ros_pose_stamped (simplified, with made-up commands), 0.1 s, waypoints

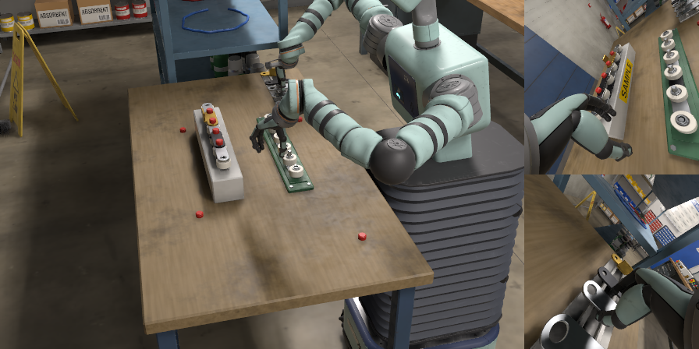R 341 -507 24, 0 -2 -100, 1 -100 2, 15, tips 13 20 105, 13 57 106, 5 37 56. L 505 97 132, 0 0 -100, -71 70 0, 50, tips 13 -8 105, 20 -70 105, 5 -70 105. Base. Camera 771 1465 936, -15 -83 -53, -98 20 -4
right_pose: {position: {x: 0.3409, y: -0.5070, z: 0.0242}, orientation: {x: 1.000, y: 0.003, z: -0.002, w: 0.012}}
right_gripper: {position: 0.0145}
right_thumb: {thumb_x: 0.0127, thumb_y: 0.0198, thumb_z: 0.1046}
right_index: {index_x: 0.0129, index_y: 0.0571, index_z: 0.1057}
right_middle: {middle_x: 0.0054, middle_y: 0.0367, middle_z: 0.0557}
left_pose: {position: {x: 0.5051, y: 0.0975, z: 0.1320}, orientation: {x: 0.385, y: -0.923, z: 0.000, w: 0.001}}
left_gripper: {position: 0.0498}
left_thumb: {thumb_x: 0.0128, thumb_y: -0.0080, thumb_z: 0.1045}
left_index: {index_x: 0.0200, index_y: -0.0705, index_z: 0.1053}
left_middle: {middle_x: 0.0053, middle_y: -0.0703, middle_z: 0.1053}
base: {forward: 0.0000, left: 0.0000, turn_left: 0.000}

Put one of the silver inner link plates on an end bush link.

right_pose: {position: {x: 0.3447, y: -0.4990, z: 0.0388}, orientation: {x: 1.000, y: -0.002, z: 0.001, w: 0.009}}
right_gripper: {position: 0.0001}
right_thumb: {thumb_x: 0.0138, thumb_y: 0.0271, thumb_z: 0.1033}
right_index: {index_x: 0.0137, index_y: 0.0500, index_z: 0.1043}
right_middle: {middle_x: 0.0054, middle_y: 0.0377, middle_z: 0.0539}
left_pose: {position: {x: 0.5050, y: 0.0975, z: 0.1321}, orientation: {x: 0.385, y: -0.923, z: 0.000, w: 0.001}}
left_gripper: {position: 0.0503}
left_thumb: {thumb_x: 0.0129, thumb_y: -0.0073, thumb_z: 0.1045}
left_index: {index_x: 0.0199, index_y: -0.0706, index_z: 0.1053}
left_middle: {middle_x: 0.0053, middle_y: -0.0704, middle_z: 0.1053}
